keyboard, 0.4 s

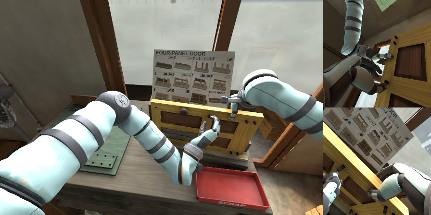R 260 365 407, -1 100 0, 25 0 97, 17, tips 14 22 105, 20 52 105, 6 52 105. L 170 374 376, 25 0 97, -62 77 16, 23, tips 12 -22 104, 20 -57 106, 6 -57 106. Base. Head 14 36. Camera 1459, -1 63 78, 100 1 0

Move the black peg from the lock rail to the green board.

R> x15 L> d3 f1 w16 x11 thumb 0 -5 0 index 0 6 0 middle 0 6 0
